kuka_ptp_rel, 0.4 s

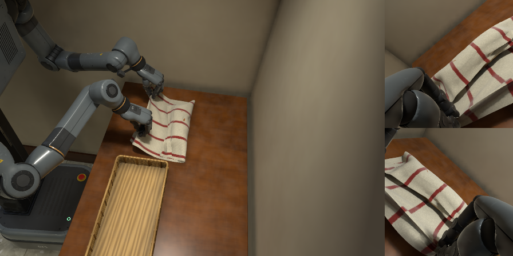R joints 33 28 -59 110 10 -85 69, 525 -2 73, -2 0 -100, 100 4 -2, 0, tips 17 35 124, 24 49 124, 6 48 125, -13 47 121. L joints 6 13 -18 114 3 -80 19, 546 182 70, -1 0 -100, -100 8 1, 0, tips 16 -36 125, 24 -50 124, 6 -48 125, -13 -48 121. Torso joints 677. Base. Camera 673 -699 943, 4 64 -77, 100 4 8

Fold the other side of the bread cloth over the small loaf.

R: PTP_REL {A1 4.37, A2 -0.46, A3 3.18, A4 -1.91, A5 6.01, A6 -1.91, A7 -2.63}
R: GRIP(0.1)
L: PTP_REL {A1 6.83, A2 -0.32, A3 1.76, A4 -3.15, A5 2.74, A6 -4.92, A7 -0.21}
